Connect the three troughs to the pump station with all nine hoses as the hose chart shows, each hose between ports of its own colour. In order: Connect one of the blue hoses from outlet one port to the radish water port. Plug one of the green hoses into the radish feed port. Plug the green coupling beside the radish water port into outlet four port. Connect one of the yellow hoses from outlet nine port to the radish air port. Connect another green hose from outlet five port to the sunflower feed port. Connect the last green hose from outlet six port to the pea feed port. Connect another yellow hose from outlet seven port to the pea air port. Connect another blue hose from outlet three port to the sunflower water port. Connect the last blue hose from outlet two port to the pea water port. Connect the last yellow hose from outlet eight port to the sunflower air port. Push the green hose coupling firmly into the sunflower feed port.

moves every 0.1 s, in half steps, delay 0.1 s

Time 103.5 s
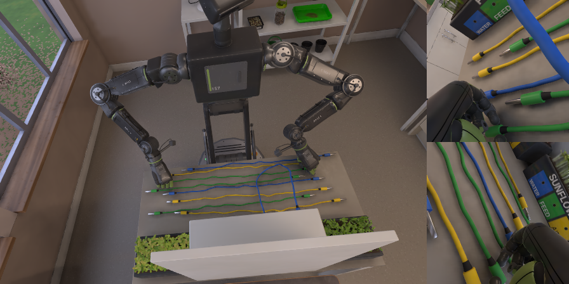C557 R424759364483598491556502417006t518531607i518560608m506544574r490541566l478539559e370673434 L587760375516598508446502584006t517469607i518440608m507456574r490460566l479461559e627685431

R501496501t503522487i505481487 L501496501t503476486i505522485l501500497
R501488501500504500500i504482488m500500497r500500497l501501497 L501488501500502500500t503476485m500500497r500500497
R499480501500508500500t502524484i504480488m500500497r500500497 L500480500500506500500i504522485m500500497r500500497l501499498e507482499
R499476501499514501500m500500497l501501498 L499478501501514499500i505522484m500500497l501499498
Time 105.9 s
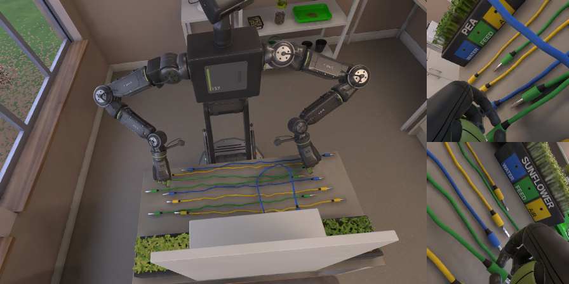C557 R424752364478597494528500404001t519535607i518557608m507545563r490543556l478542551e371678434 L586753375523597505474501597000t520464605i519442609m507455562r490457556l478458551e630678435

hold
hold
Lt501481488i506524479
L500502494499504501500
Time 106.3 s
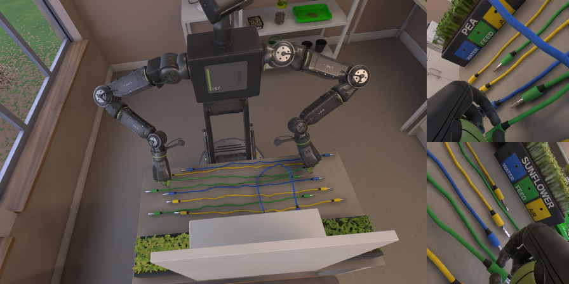C557 R424752364478597494528500404001t519535607i518557608m507545563r490543556l478542551e371678434 L586753375523597505474501597000t518463605i518442610m507455562r490457556l478458551e630678435

L502510482493510504500
L503518477491512505500
L502524482491510505500
L500520489494506503500
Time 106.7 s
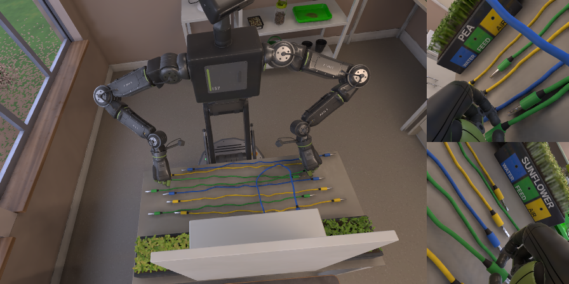C557 R424752364478597494528500404001t519535607i518557608m507545563r490543556l478542551e371678434 L587756371520598499481505598000t518463605i518442610m507455562r490457556l478458551e630677436

Lt501481489i506524478
L500500500499502501500
hold
hold
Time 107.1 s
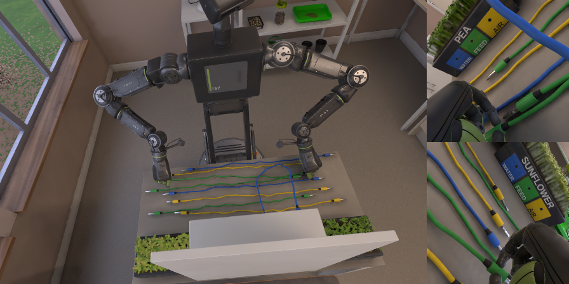C557 R424752364478597494528500404001t519535607i518557608m507545563r490543556l478542551e371678434 L587758370519598497483506598000t518464605i518442610m507455562r490457556l478458551e630678436

hold
L499502501t501490495i503514490
L499504501t500499500i500501500
L500504500t500502500i500498500
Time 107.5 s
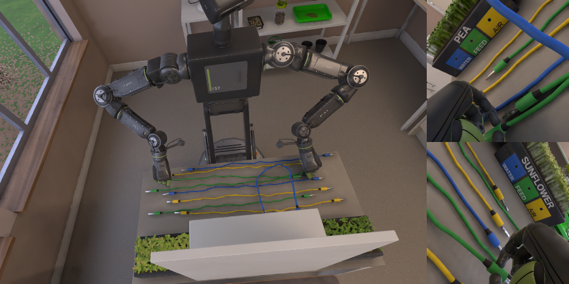C557 R424752364478597494528500404001t519535607i518557608m507545563r490543556l478542551e371678434 L587759370519598497483506598001t518464605i518442610m507455562r490457556l478458551e630678436

Lt500505501i500495500
Lt500509501i499490499m500501503r500501502l500501501
Li499492499m500501506r500502504l501502505
Rt501523483i505479485 Lt500503500i499497498r500501503l500501504
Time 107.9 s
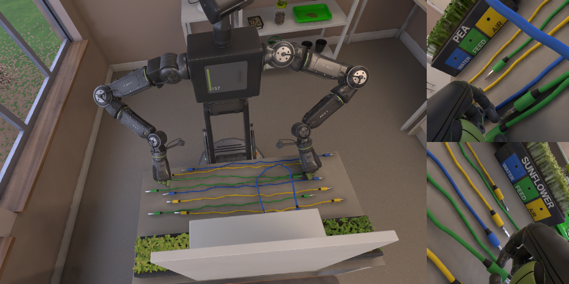C557 R424752364478597494528500404001t519535607i518557608m507545563r490543556l478542551e371678434 L587759370519598497483506598011t517471606i518435609m507456564r490458557l478459551e630679436

Lt500496501i501506499m499501509r500501508l501502507
Lt500496500i501506499
Lt500496500i500505500m500500505
Li500505500
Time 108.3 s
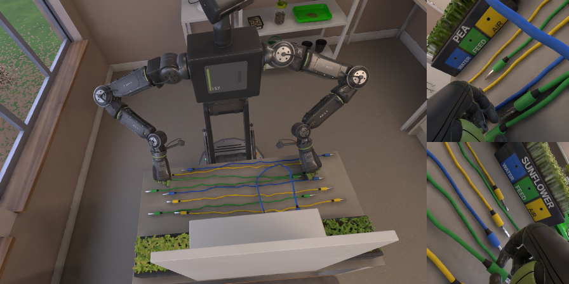C557 R424752364478597494528500404001t519535607i518558608m507545563r490543556l478542551e371678434 L587759370519598497483506598006t517469606i518438608m506457574r490460565l479461559e630679436

Li500505500
Lt500498500i501505500
Lt500497500i501505500
Lt501497498i501504497
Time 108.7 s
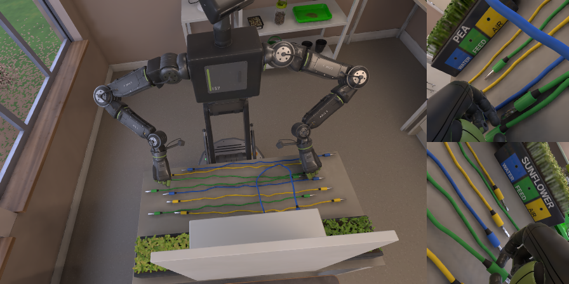C557 R424752364478597494528500404001t519535607i518558608m507545563r490543556l478542551e371678434 L587759370519598497483506598003t517467607i518442609m507457574r490460566l479461559e630679436

Lt502487493i503513491m500500497r500500498l500499498
Lt503479486i504520484r500500497l501500497
L500496503t503476484i505522483m500500497r500500497l501500497
L500486503t503474483i506523483m500500497r500500497l501499497
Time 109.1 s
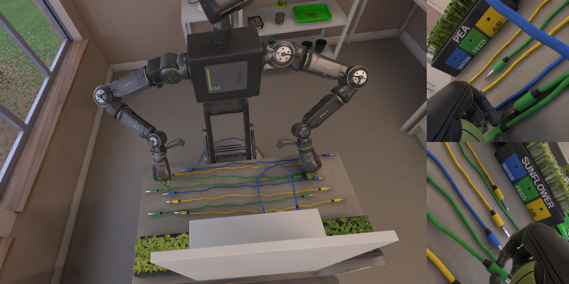C557 R424752364478597494528500404001t519535607i518558608m507545563r490543556l478542551e371678434 L587759370519598497483506598002t518467607i518443608m507457572r490460564l479461557e630679436

L499476501501502499500i505523483m500500497r500500497l501500497
L497470500506508494500t502474481m500500497r500500497l500500498
L494470500507512490500m500500497r500499497l500500498
L496480501504510493500
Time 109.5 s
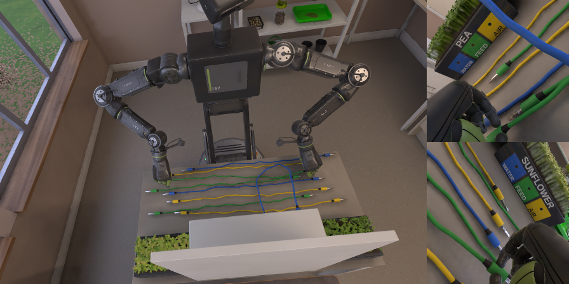C557 R424752364478597494528500404001t519535607i518558608m507545563r490543556l478542551e371678434 L586755370521598499487504599002t519468609i519444608m507456568r490460560l479461554e631677436

Lt502473479m500500497r500499497l500499498
hold
Li505522484m500500497r500499498l500499499
hold
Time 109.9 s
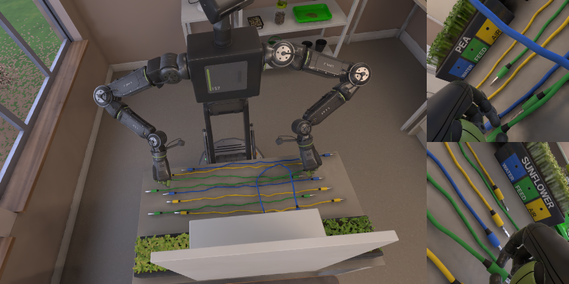C557 R424752364478597494528500404001t519535607i518558608m507545563r490543556l478542551e371678434 L586753370523597499491503599002t519467609i519444608m507456565r490459557l479460552e631676436

L500498500
R501484507500498503500 L498484507501502499500m500499499r499499499l500499499
R501462518500496506500 L497460517504506496500
R504440527503490509500 L494440531512512492500
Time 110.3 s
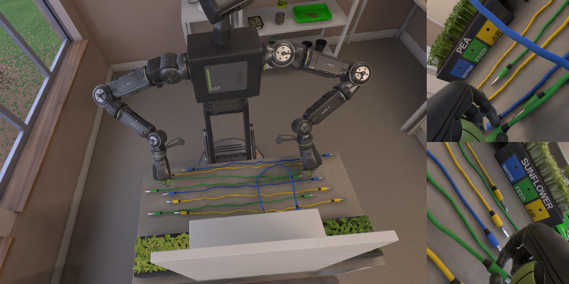C557 R425750365476597493529500404001t519535607i518558608m507545563r490543556l478542551e371677434 L586751371524597500492502600002t519467609i519444608m507456563r490457556l478459551e631675436

R505430534510486513500 L492428541517516489500
R505436531518484516500 L490434542523518486500
R505454526525486518500 L491452537527518488500
R507466516525486518500 L489464529529518489500
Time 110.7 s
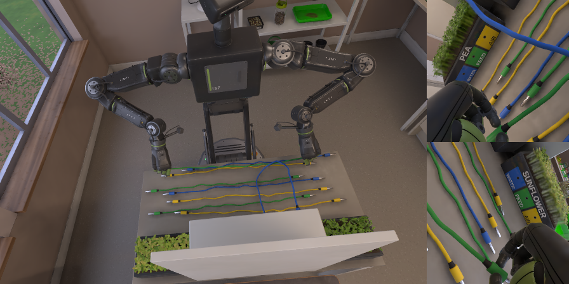C557 R425736372467594499538512408001t519535607i518558608m507545563r490543556l478542551e368666433 L584737379533594509504489599002t520467609i519444608m507455562r489457556l478458551e633669439

R512470510524482516500 L487466521529522489500
R515466505521478513500 L483460508526526492500
R520460495514474509500 L480448497519530493500e497486470
R523456486507472504500 L479440487510534496500
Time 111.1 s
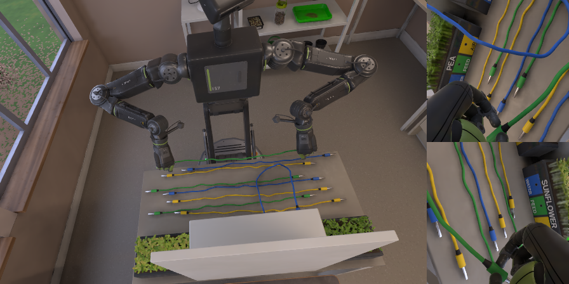C557 R427729374456589508548531418001t519535607i518558608m507545563r490543556l478542551e371674429 L582729383542589520519470593002t520467609i519444608m507455562r489457556l478458551e632668435

R526452481500470500500 L477434478504536499500
R527454479494468497500 L474436475501536501500t501473478i505522485
R529460478493468496500 L472438474496536504500
R529466475490470493500 L470442474493536504500
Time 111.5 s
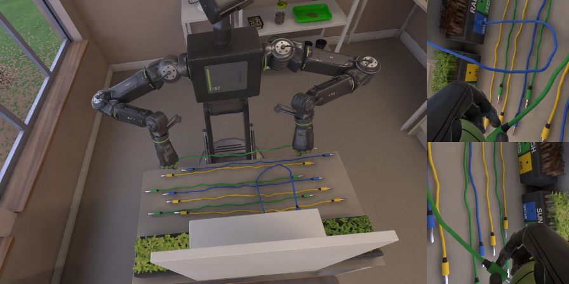C557 R433720369455589496566530431001t519535607i518558608m507545563r490543556l478542551e373677424 L576715377547588509544468584002t519467609i519444608m507455562r489457556l478458551e632664430

R529472472489470491500 L468448472491536505500
R528480468489470488500 L465454469490536507500
R528486465488470487500 L464460465488534508500t500475479i505523482
R526490461488472487500 L463464461487534510500
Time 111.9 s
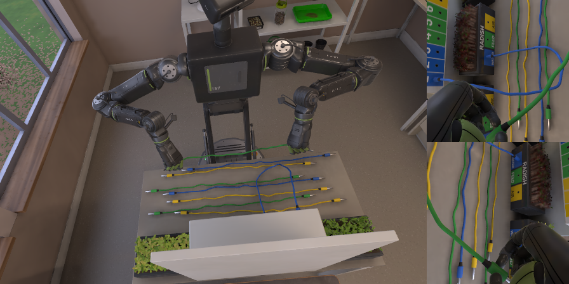C557 R440715362464591480582520446001t519535607i518558608m507545563r490543556l478542551e373677421 L569704370543590491566476571002t519466608i518443610m507455562r489457556l478458551e631662427

R527492458488472487500 L464468459487534510500
R528496457486472485500 L463470458486534511500
R534500457486472485500 L460472455487534512500
R539506457489472486500 L456472454488534511500t503476481i505525479
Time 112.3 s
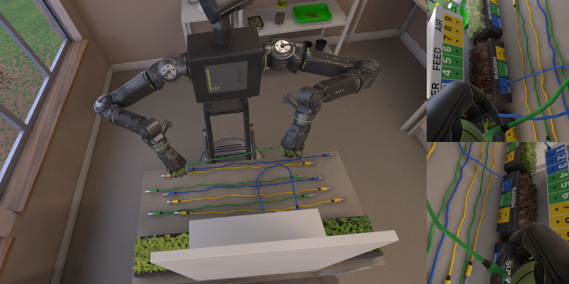C557 R447714352479591465593507464001t518535607i518558608m507545563r490543556l478542551e375680420 L561698359532591472584487554001t517464606i519442611m507455562r489457556l478458551e630662423

R551510455489470486500 L452474452488534511500t503478483i506526477
R563516454491470484500 L446480452490534510500t503480487
R578522457493472484500 L439484450493532510500e472506447
R589530463497476489500 L436486453496528507500
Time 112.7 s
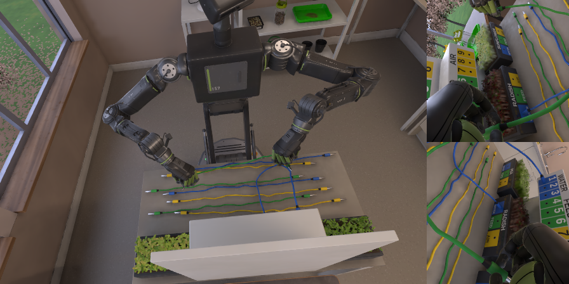C557 R460717341498590456599495485001t518535607i518558608m507545563r490543556l478542551e381689413 L549693348516590459595497531000t516462604i518441612m507455562r489457556l478458551e626664415

R594534468500480492500 L437492460500524503500
R595538473502482493500 L440500466503520503500
R595540476502484496500 L443504466506516503500
R594546477503484497500 L450510465507514502500t504481489i507527476
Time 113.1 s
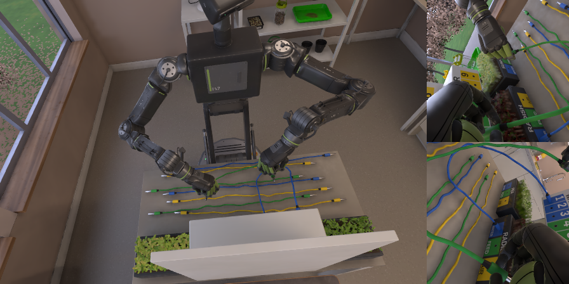C557 R481725333510590458599489500001t518535607i518558608m507545563r490543556l478542551e396700402 L535693338506591458599500514000t516463604i518441612m507455562r489457556l478458551e617665402

R590550475503484500500 L456516462507512502500
R583558474503484503500 L466524458510508502500
R577566471503482506500 L476534454513504502500
R569572471503482506500t501522483i505478483 L484542454513502502500t504481490i507527475
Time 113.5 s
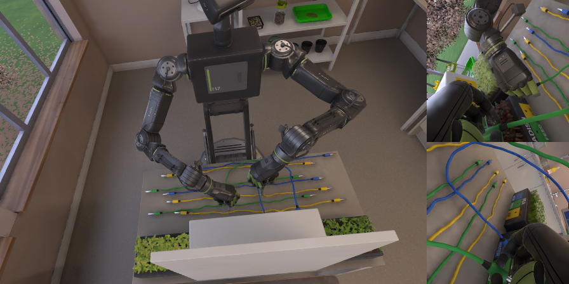C557 R500737327514591462599490512001t518535606i518558608m507545563r490543556l478542551e413705392 L526698329503594465600500507000t516463604i518441612m507455562r489457556l478458551e607668392

R562572472500486506500 L490548457511500500500
R553564477498492504500 L494546467508500500500
R540548487500496503500 L498538480i507527473
R524528494499498501500 L500526492
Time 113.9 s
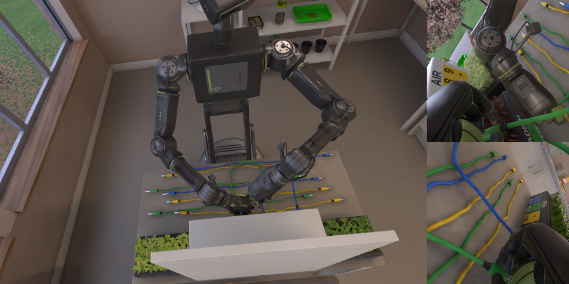C557 R513752321514592464597494521001t517536606i519558609m507545563r490543556l478542551e431707386 L524708320502596473600500506000t516464604i518441612m507455562r489457556l478458551e599672386

Le497500497
Rt503521485 L499498501
hold
Lt504481491
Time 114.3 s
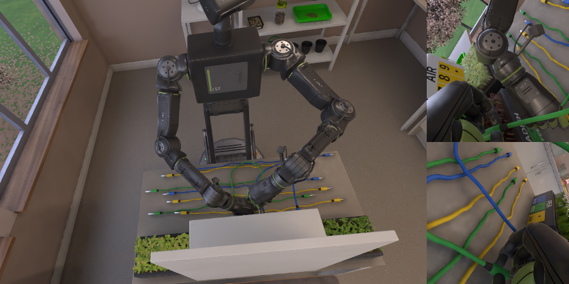C557 R515755321514592464597494522000t515536605i519558609m507545563r490543556l478542551e435708385 L525711320502596472600500506000t516464604i518441612m507455562r489457556l478458551e598673386

R499500501
hold
R499500501 L498498504
Lt504477487
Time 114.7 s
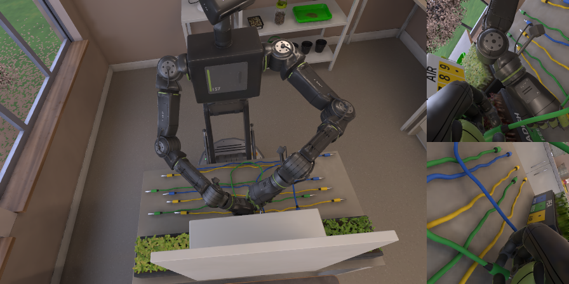C557 R515755321514592464597494522000t515536605i519558609m507545563r490543556l478542551e435708385 L524711319502596472600500506002t517467607i519444609m507455562r489457556l478458551e598673386

Rt505520486 L497498503t504474483i505522480
Lt504475482i503514492
Lt504481487i499501510
Rt506523485i505475482 Lt503484490i498499511m500500501l500500501
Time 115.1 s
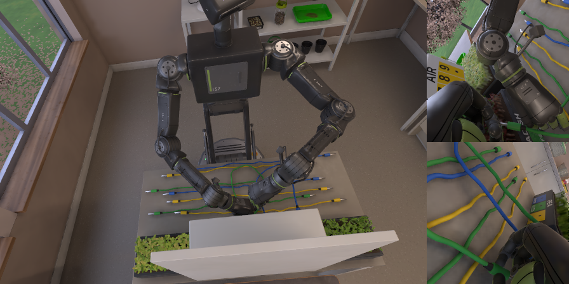C557 R515755321514592464597494522000t515536605i519558608m507545563r490543556l478542551e435708385 L524711320502596472600500506000t517457605i523463592m507455562r489457556l478458551e598673386

Lt501499500i496487515m500500503r500501502l501501502
Lt502500500i496486514m500501506r501502505l501502505
Li497486512m500501507r501502507l501502506
Lm499501507r500501506l501501505
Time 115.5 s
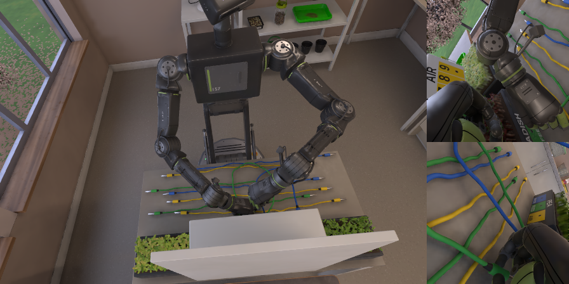C557 R515755321514592464597494522000t515536606i519557609m507545563r490543556l478542551e435708385 L524711320502596472600500506000t514459609i522461597m507456567r490459560l479460554e598673386

Lr500500504l500500503
Lm500500503l500500502
Lr500500502
hold
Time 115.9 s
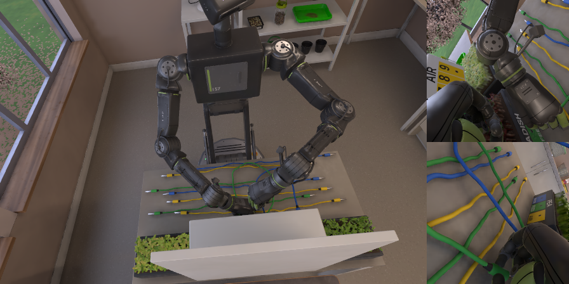C557 R515755320514592464597494522000t516536606i519557609m507545563r490543556l478542551e435708385 L524711320502596472600500506000t514459610i522459598m506457573r490459565l479461559e598673386

Lm500499501
hold
hold
hold
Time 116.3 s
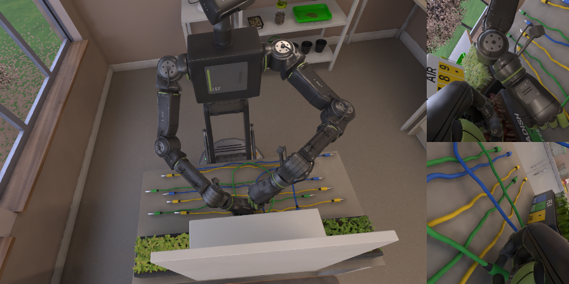C557 R515755320514592464597494522000t516536606i519557609m507545563r490543556l478542551e435708385 L524711320502596472600500506000t514459610i522459598m506456574r490460566l479461559e598673386

hold
Ll500500501
hold
hold
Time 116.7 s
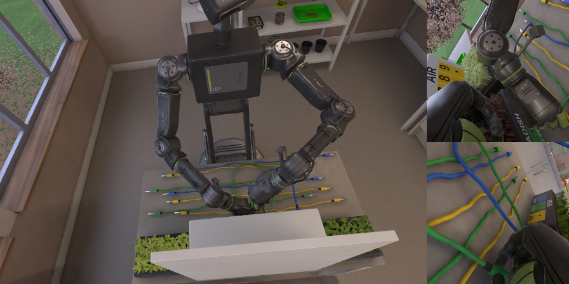C557 R515755321514592464597494522000t516536606i519557609m507545563r490543556l478542551e435708385 L524711320502596472600500506000t514459610i522459598m506456574r490459566l478461560e598673386

hold
hold
hold
hold
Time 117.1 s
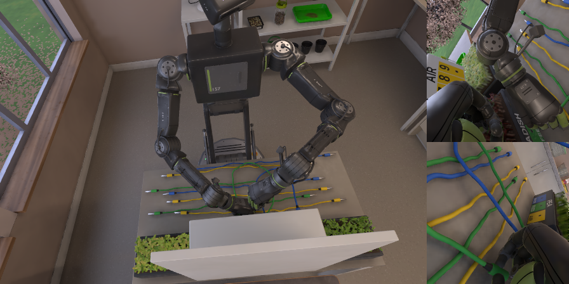C557 R515755321514592464597494522000t516536606i519557609m507545563r490543556l478542551e435708385 L524711320502596472600500506000t514459610i522459598m506456574r490459566l478461560e598673386

hold
hold
hold
hold
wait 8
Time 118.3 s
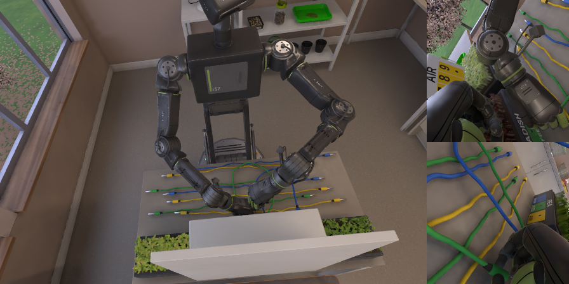C557 R515755321514592464597494522000t516535606i519557609m507545563r490543556l478542551e435708385 L524711320502596472600500506000t514459610i522459598m506456574r490459566l478461560e598673386

hold
hold
hold
hold
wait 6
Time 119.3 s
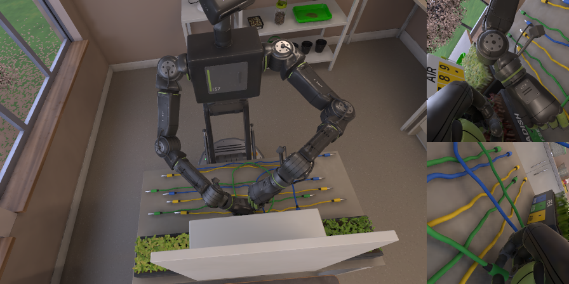C557 R515755321514592464597494522000t515535606i519557609m507545563r490543556l478542551e435708385 L524711320502596472600500506000t514459610i522459598m506456574r490459566l478461560e598673386

hold
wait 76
R499496501502502493500
R499498501500500500500
hold
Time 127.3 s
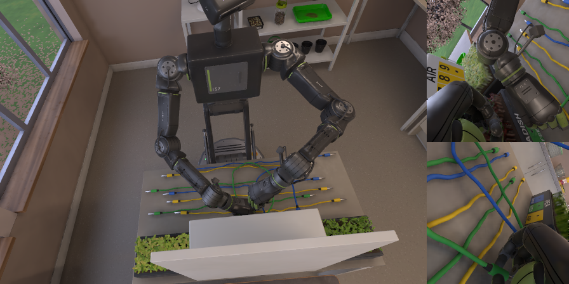C557 R515755320516592464597492521000t516535606i519557609m507545563r490543556l478542551e435708385 L524711320502596472600500506000t514459610i522459598m506456574r490459566l478461560e598673386

hold
hold
hold
hold
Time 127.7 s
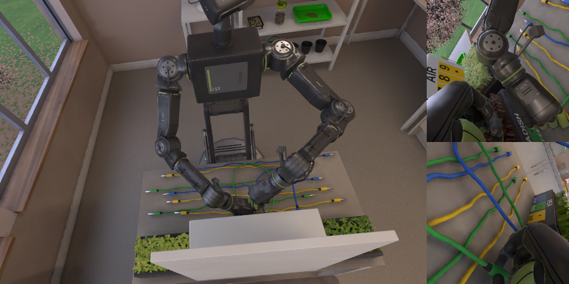C557 R515755320514592464597494522000t516535606i519557609m507545563r490543556l478542551e435708385 L524711320502596472600500506000t514459610i522459598m506456574r490459566l478461560e598673386

hold
hold
hold
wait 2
Rt504524484i505476480
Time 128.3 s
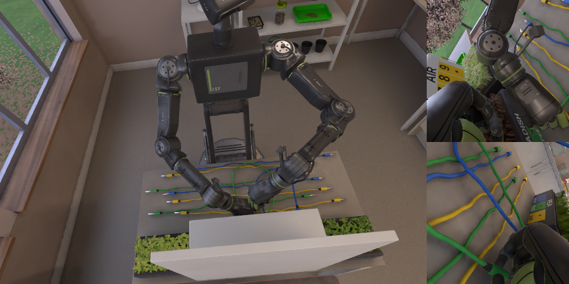C557 R515755320514592464597494522000t516535606i519557609m507545563r490543556l478542551e435708385 L524711320502596472600500506000t514459610i522459598m506456574r490459566l478461560e598673386

hold
hold
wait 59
R496496498
R490494496
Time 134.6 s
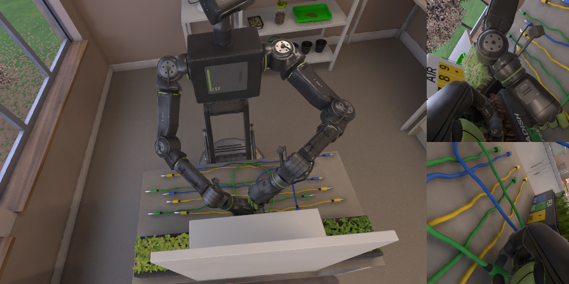C557 R515755320514592464597494522000t515536606i519557609m507545563r490543556l478542551e435708385 L524711320502596472600500506000t514459610i522459598m506456574r490459566l478461560e598673386

R489494494
R490496493
R496496490
R499494487
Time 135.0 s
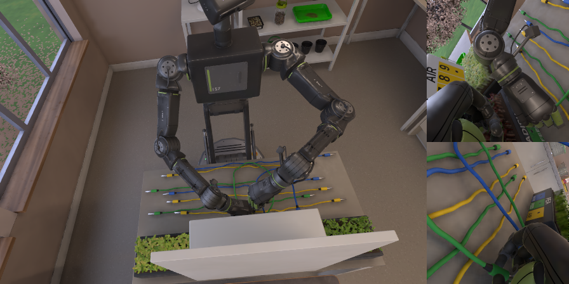C557 R513755318514592464597494522000t515536606i519557609m507545563r490543556l478542551e435707384 L524711320502596472600500506000t514459610i522459598m506456574r490459566l478461560e598673386

R502494487
R502496490
R502496490
R503494492497502497500
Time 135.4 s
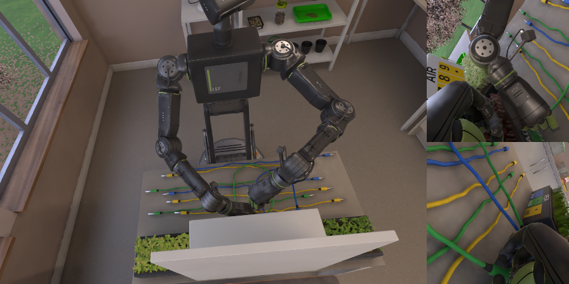C557 R514754316514592464597494522000t515536606i519557609m507545563r490543556l478542551e437706383 L524711320502596472600500506000t514459610i522459598m506456574r490459566l478461560e598673386

R506488497493508487500
R507486504486514477500
R511480503484516471500
R511478500482516470500
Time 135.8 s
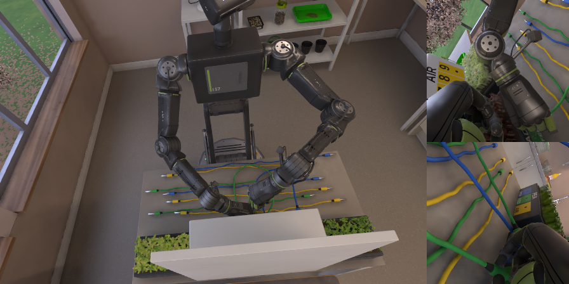C557 R515753315521588458598484515000t515535606i519557609m507545563r490543556l478542551e435709386 L524711320502596472600500506000t514459610i522459598m506456574r490459566l478461560e598673386

R509480495480518470500
R506488492482516473500
R502492490489510483500
R500492489
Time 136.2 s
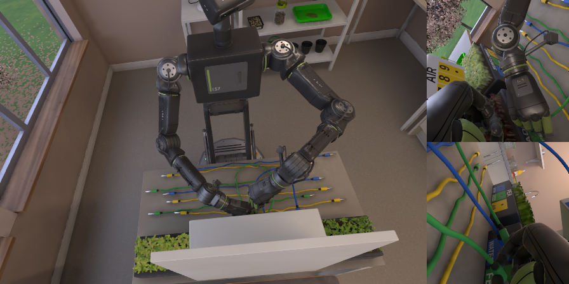C557 R517751313532577446594466507001t516535607i519557609m507545563r490543556l478542551e433716394 L524711320502596472600500506000t514459610i522459598m506456574r490459566l478461560e598673386

R499492484
R500494486
R500494492497500500500
hold
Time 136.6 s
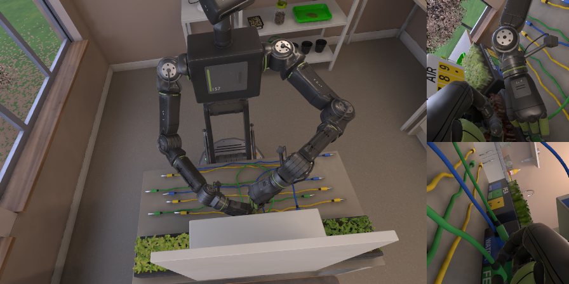C557 R517750312533577445593465506001t516535607i519557609m507545563r490543556l478542551e434716394 L524711320502596472600500506000t514459610i522459598m506456574r490459566l478461560e598673386

hold
hold
hold
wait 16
R499494501t502519489i503482488
